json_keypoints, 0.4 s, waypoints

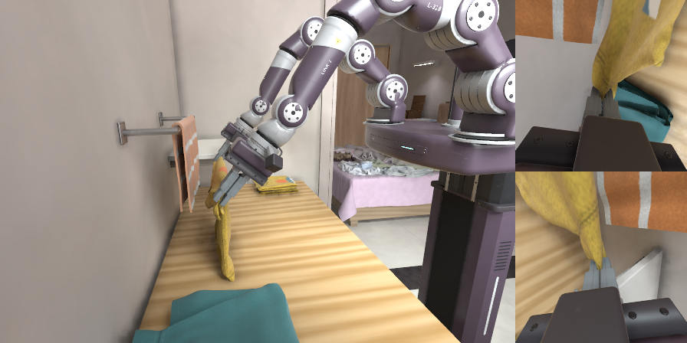R 637 -215 1011, 64 -3 -77, 77 0 64, 5. L 636 161 1010, 64 -3 -76, -77 0 -64, 6. Base. Camera 636 711 1212, -13 -96 -26, -99 15 -3
{"right": {"points": [559.9, -211.8, 1102.7, 627.1, -215.2, 1002.5, 646.4, -215.1, 1018.6]}, "left": {"points": [559.2, 165.1, 1102.1, 626.3, 161.4, 1001.9, 646.5, 161.4, 1018.8]}, "base": [0.0, 0.0, 0.000]}

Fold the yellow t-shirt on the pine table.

{"right": {"points": [530.2, -211.9, 1075.8, 594.1, -215.3, 973.7, 610.1, -215.2, 985.7]}, "left": {"points": [529.8, 165.1, 1075.5, 591.3, 161.4, 971.8, 611.4, 161.5, 986.7]}, "base": [0.0, -0.2, 0.000]}
